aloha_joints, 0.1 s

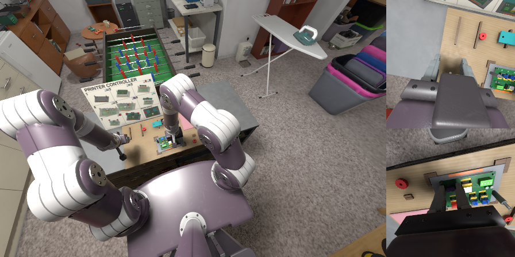R joints -26 37 29 101 -1 12 27, 377 -34 50, 1 0 -100, 0 100 0, 26. L joints 10 20 31 120 -1 -21 -9, 438 255 132, 48 8 -87, 3 -100 -8, 49. Torso joints 828. Base. Camera 6 -21 808, 48 -17 -86, -33 -94 0
[0.176, 0.356, 0.546, 2.099, -0.014, -0.368, -0.154, 0.53, -0.455, 0.652, 0.500, 1.769, -0.013, 0.210, 0.471, 0.28, 0.828, 0.000, 0.000, 0.000]

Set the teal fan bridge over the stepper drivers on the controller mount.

[0.145, 0.367, 0.545, 2.086, 0.028, -0.364, -0.166, 0.58, -0.451, 0.623, 0.496, 1.789, 0.016, 0.218, 0.431, 0.28, 0.829, 0.000, 0.000, 0.000]
